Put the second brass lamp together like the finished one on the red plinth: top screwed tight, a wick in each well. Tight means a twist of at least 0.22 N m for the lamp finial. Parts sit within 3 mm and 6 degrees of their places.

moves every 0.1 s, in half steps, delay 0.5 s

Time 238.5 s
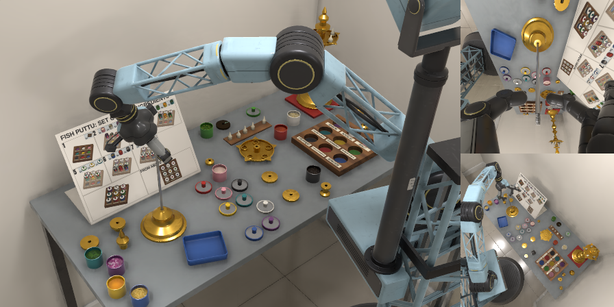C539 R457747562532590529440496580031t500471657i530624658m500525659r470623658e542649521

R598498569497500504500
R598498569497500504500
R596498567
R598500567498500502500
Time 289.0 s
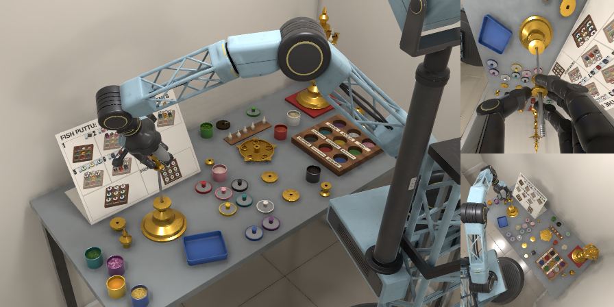C539 R448756555529585545424492564028t500478675i530504675m500529679r470504675e535656526

R502552498
R502536498
R502528500t500507498i500499500m500485496r500499500
R502516500t500502500m500495499
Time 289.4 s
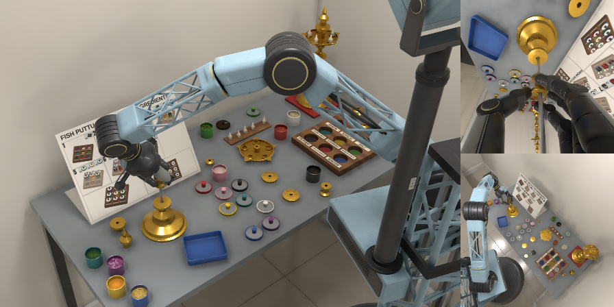C539 R448775555530584546423493564028t500478675i530504675m500529679r470504675e529664525

R502506500502500500500t500499500i500501500m500501500r500501500
hold
Rt500499500i500502500r500502500
Rt500499500i500502500m500500499r500502500
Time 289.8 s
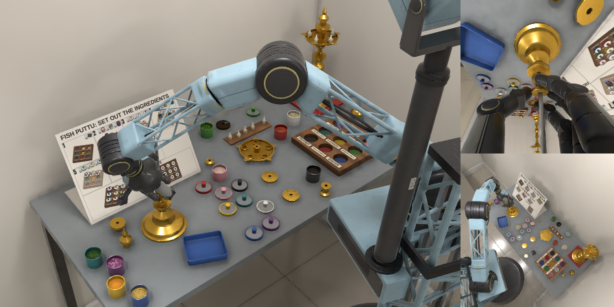C539 R448783555530584546423493564028t500478675i530504675m500529679r470504675e527668525

Rt500497499i500504500m500502499r500504500
Rt500492500i500511501m500506499r500511501
Rt500489500i500519502m500509500r500519502
Rt500487501i500524502m500510500r500521502
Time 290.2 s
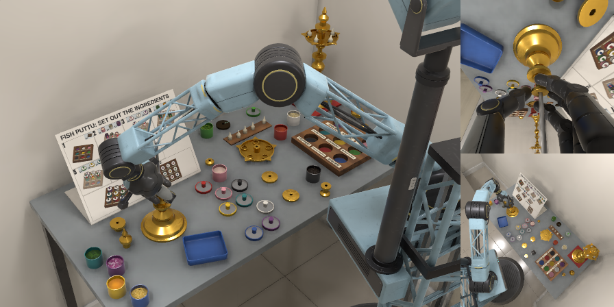C539 R448785555530583546423492564032t500477676i530504675m500531679r470504675e526668525

Rt500492501i500519502m500506500r500518502
Rt500496500m500501500r500511501
R493498491t500499500
R479496473t500501500m500497500r500503500
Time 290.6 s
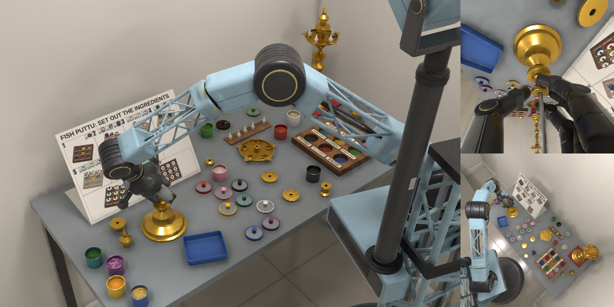C539 R448785555530583546423492564043t500471675i530514676m500536678r470515676e526668525

R468492453498500502500t500497500i500505500m500502500r500506500
R464486437t500494500i500508500m500505500r500508500
R468478423496502503500m500505500
R476472406494504503500m500502500
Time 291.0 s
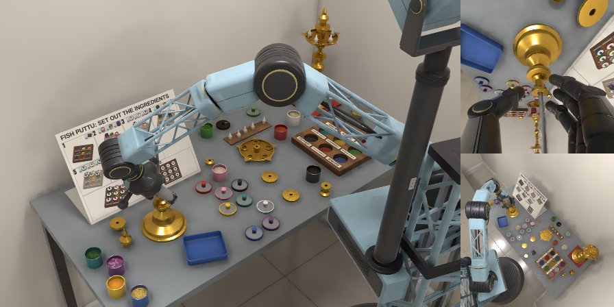C539 R448785555530583546423492564055t500463676i530532678m500541678r470531678e526668525

R500466407489506507500m500499500
R540460427485508510500m500498500
R577462466484510512500m500497500
R602470509487510510500m500497500e581398541
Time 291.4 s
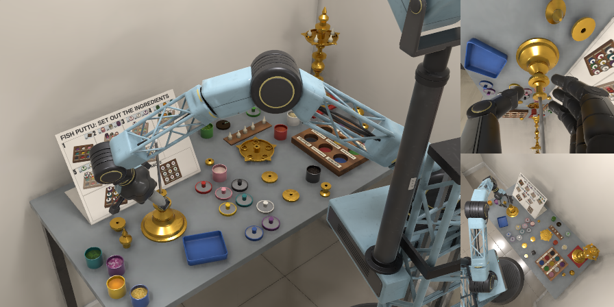C539 R442783545529584545424492564060t500460676i530538678m500543678r470538678e523672520

R608482538487508508500
R607488560489506505500
R604490566491506505500
R602494570491504505500
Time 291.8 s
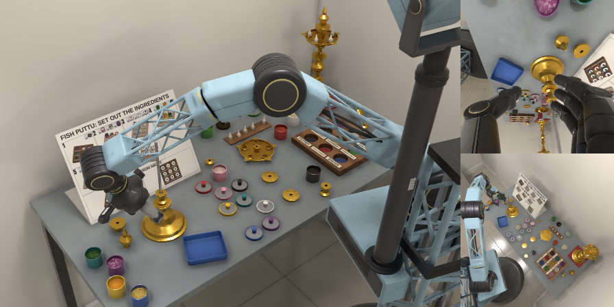C539 R447775528526590536428493569062t500458676i530540678m500543678r470540678e531661517

R599496574494504503500
R597496575494504503500
R593498575494504503500
R593498577496504503500
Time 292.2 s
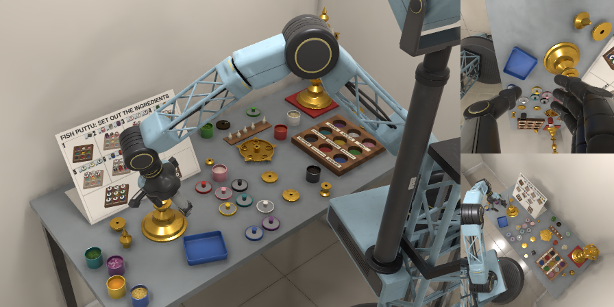C539 R468773537522593529431494572061t500458676i530540678m500541678r470540678e548644526

R593500577496504503500
R593500577496504503500
R593502579
R591502578496502501500
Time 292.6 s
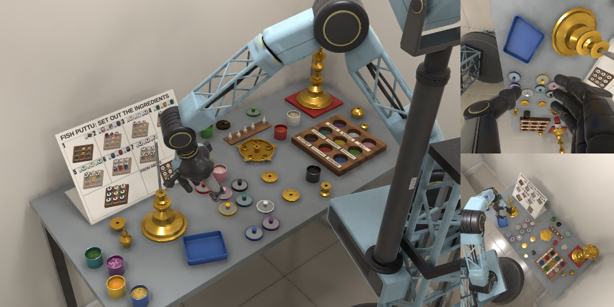C539 R485773550520595524432495573060t500458676i530540678m500541678r470540678e563633532

R589502578496502503500
R588502582496502503500
R590504580497502504500
R586506580497502504500
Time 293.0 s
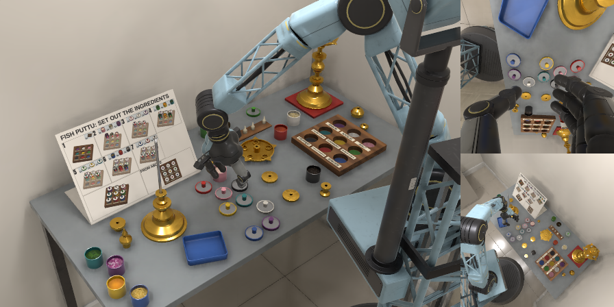C539 R504773565518596521434496575060t500458676i530540678m500541678r470540678e576627537

R586506582497502504500
R586506584496502503500
R586508584496500503500
R584508584
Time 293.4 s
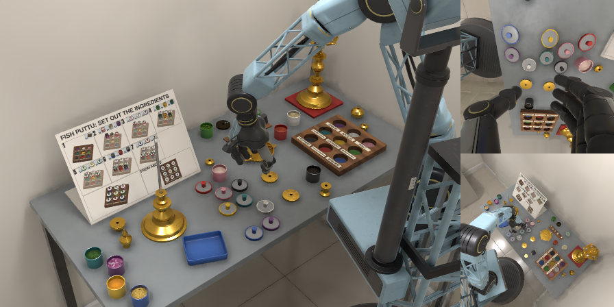C539 R523774581516597518435497576060t500458676i530540678m500541678r470540678e587623541

R584510584498500502500
R582512585497500504500
R581514587497498504500
R581514587497498504500
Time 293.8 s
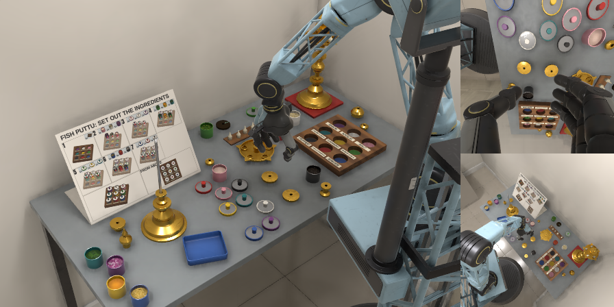C539 R543775600513598514436497577060t500458676i530540678m500541678r470540678e596621545

R579516587497498504500
R579516589496498503500
R577518589497498504500
R575520591497496504500
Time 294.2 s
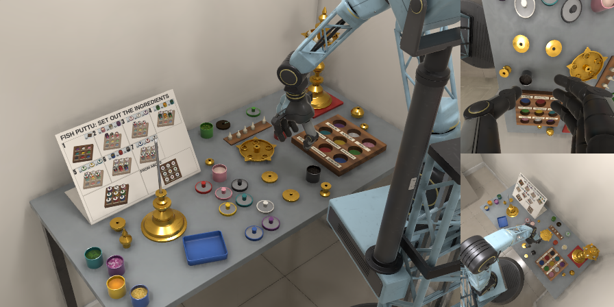C539 R560778617510599512435498576060t500458676i530540678m500541678r470540678e601622553

R575520591497496504500
R575522593498496502500
R573524592498496502500
R569526592497496504500
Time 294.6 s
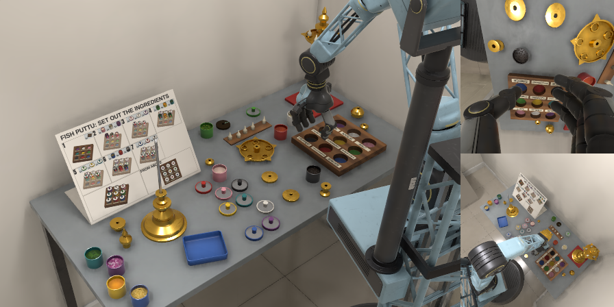C539 R576781635508599509434498575060t500458676i530540678m500541678r470540678e607624564

R568526594497494504500
R568528594497494504500
R566530595497494504500
R564532595497492504500
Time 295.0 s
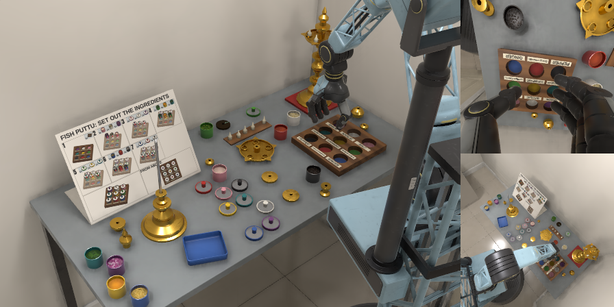C539 R591786654506600507432499573060t500458676i530540678m500541678r470540678e613630578

R562534597498492502500
R560534597498492502500
R556536594500492502500
R553534590499492504500
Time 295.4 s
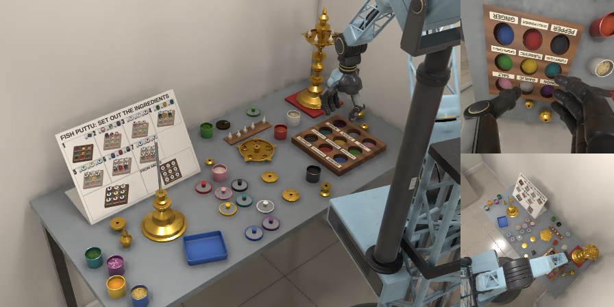C539 R605792673503600503429500570060t500458676i530540678m500541678r470540678e622639593

R540530576500492502500
R529522556500494502500
R518514533500496500500
hold
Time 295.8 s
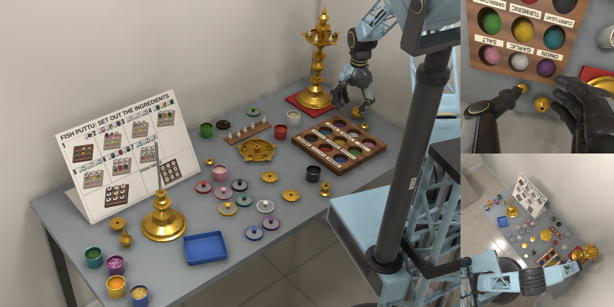C539 R617798690502600501425501566060t500458676i530540678m500541678r470540678e630652607

R502502502
R500498500502500500500
hold
hold
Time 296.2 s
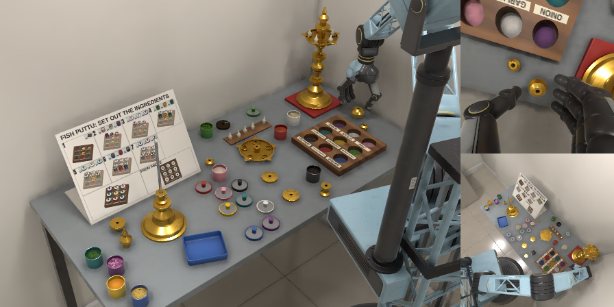C539 R624803704500600499422500563060t500458676i530540678m500541678r470540678e635662616

R500520500
R502538500
R502548498
R502538498t500502500i500498500m500498500r500498500
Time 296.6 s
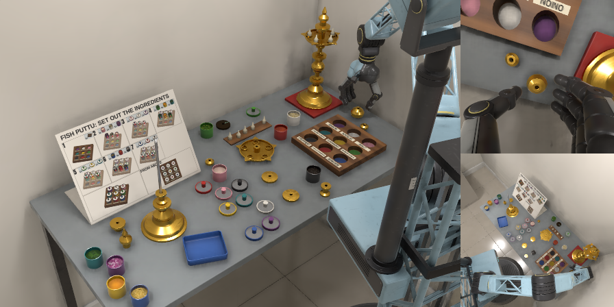C539 R625804705500600500422500562060t500458676i530540678m500541678r470540678e636663616

R500528498t500505500i500495500m500494500r500495500
R500520502t500509500i500491500m500491500r500491500
R500512500t500511500i500489500m500489500r500489500
Rt500512500i500488500m500493500r500489500
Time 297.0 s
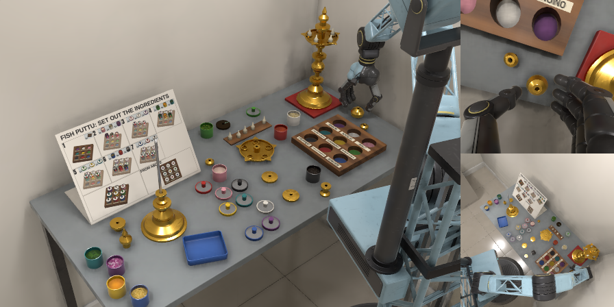C539 R625809706500600500422500562060t500458676i530540678m500541678r470540678e636666618

Rt500501500i500500499m500498500r500501500
Rt500508497i500500499m500493498r500500499
Rt500515495i500497498m500488497r500497498
Rt500521493i500492498m500486496r500491497
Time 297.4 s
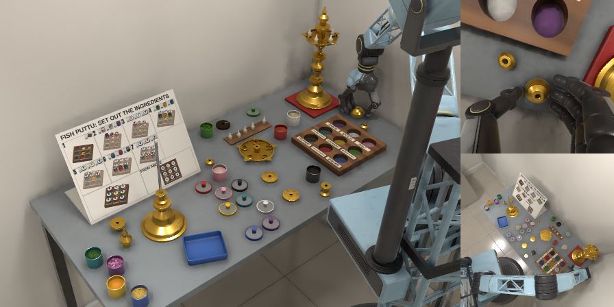C539 R625814705500600500422500562050t500463676i530534678m500535678r470534678e636668620

Rm500485496r500493498
Rt500519494i500494499m500481496r500494499
Ri500494499m500478495r500496500
Rt500518495
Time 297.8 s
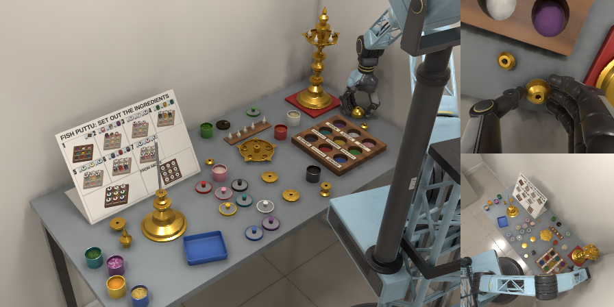C539 R626814705500600500422500562047t500466676i530529677m500536679r470529677e636668620

Rm500477495
hold
R498502500
hold
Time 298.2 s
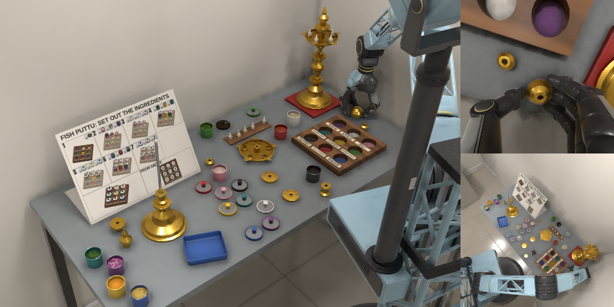C539 R626814705500600500422500562046t500469675i530524676m500538679r470521675e636668620

hold
R498482500
R494460497
R480430485
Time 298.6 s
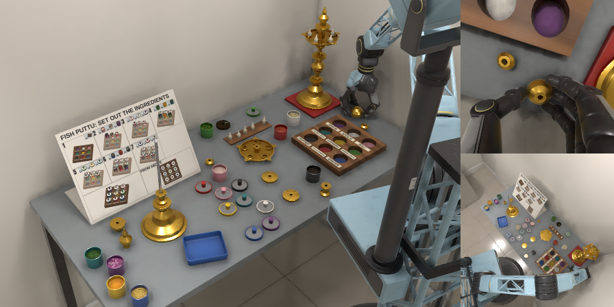C539 R625814705500600500422500562046t500469675i530523676m500538679r470520676e636668620

R461412471
R442412454
R429424442
R422436435498502500500
R418442433
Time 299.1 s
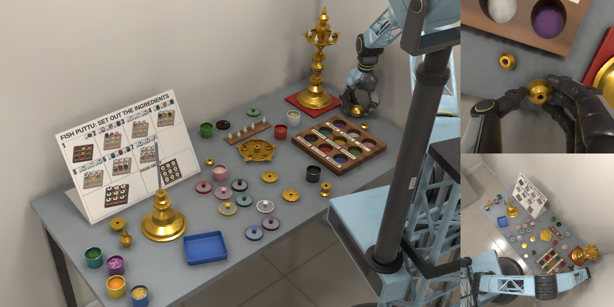C539 R625810705500600500422500562046t500469675i530524677m500538679r470520676e635664617

R416446430
R417448428
R417450428
R417454427
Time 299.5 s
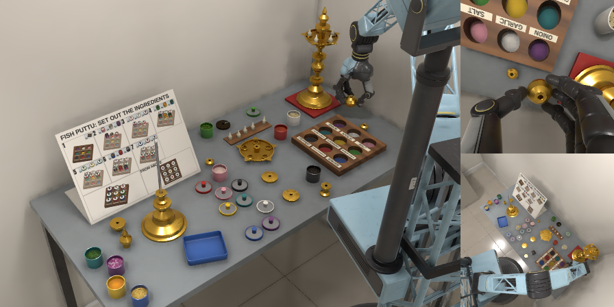C539 R610792693500600501422500563046t500470675i530524677m500538679r470520676e628650605

R415456426
R415456426
R415456426
R415458426
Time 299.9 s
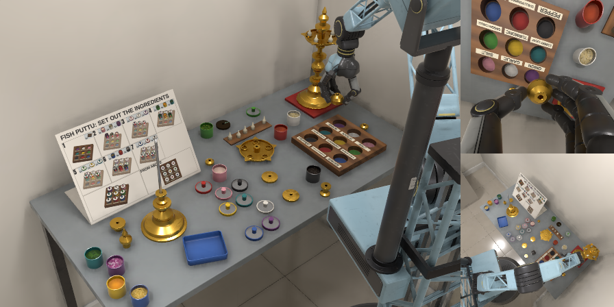C539 R593782679500600501422500563046t500470675i530524677m500538679r470520676e621640594

R415460426
R415460426
R415460426498500500500
R413460426
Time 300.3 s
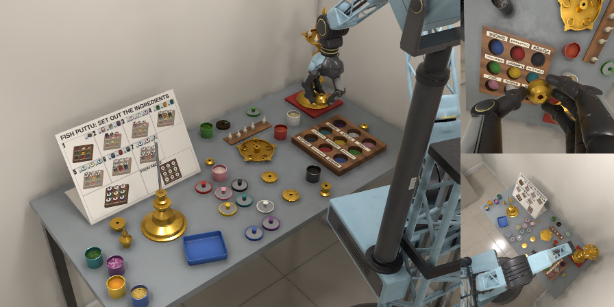C539 R578774666500600501422500563046t500470675i530524677m500538679r470520676e614633582

R413462426
R415462426
R415462426
R415462426
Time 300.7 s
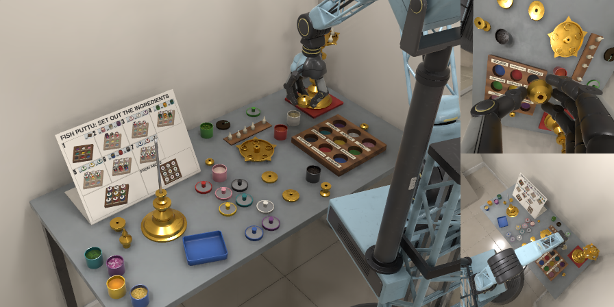C539 R560767651500600500422500563046t500470675i530524677m500538679r470520676e609628572

R413462426
R413462428
R413460428
R413462428
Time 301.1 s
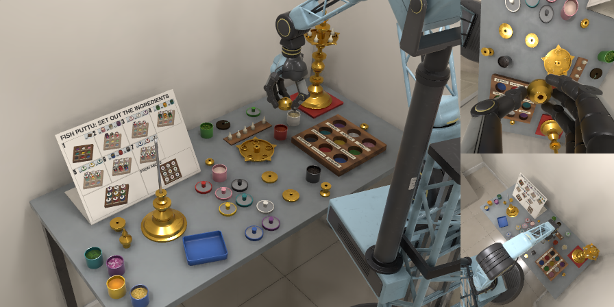C539 R540758634500600500423500563046t500470675i530524677m500538679r470520676e604625563

R411462428
R411464428
R412464430
R412462430
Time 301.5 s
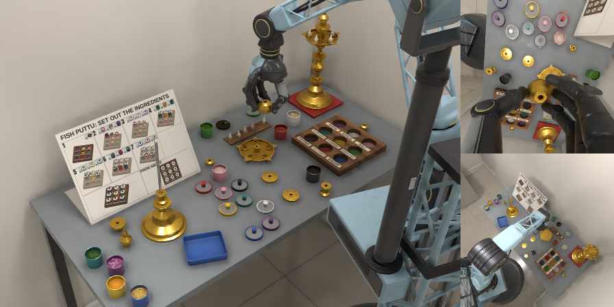C539 R524752621500600500423500563046t500470675i530524677m500538679r470520676e600623557

R410462430500500500500
R410462430
R410464432
R410462432
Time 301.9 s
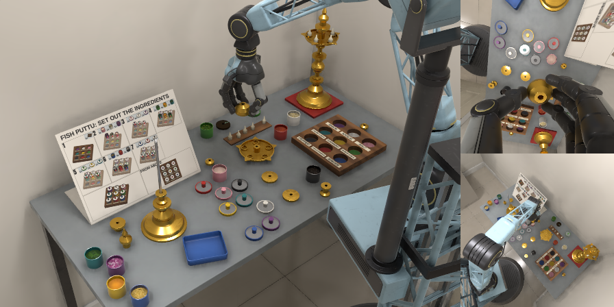C539 R506744606500600500423500563046t500470675i530524677m500538679r470520676e594624553

R408464431
R408464431t500517495i500494498m500476494r500499499
R408464431
R410464434
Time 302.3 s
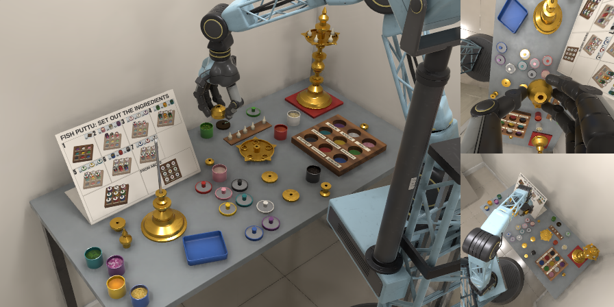C539 R485736590500600500423500564046t500470675i530524677m500538679r470520676e585626551

R415466438
R422470445
R441476458
R460482470
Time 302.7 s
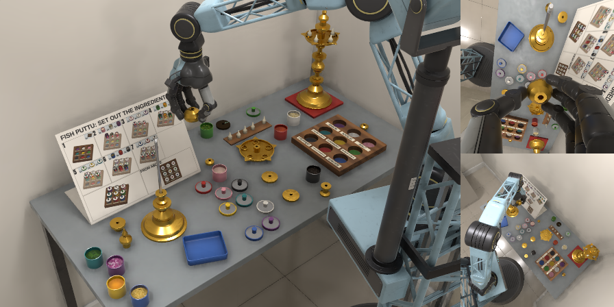C539 R466729577500600500423500564046t500470675i530524677m500538679r470519675e574631550

R480490485
hold
hold
R502496502
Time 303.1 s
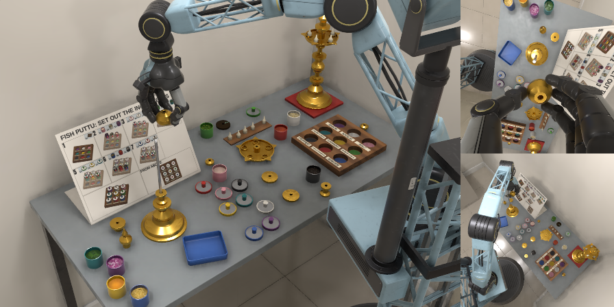C539 R451724566500600500423500564046t500469675i530523676m500538679r470519675e563637548

R502498498
R507504481502500502500
R511514465505500505500
R511516461507500505500
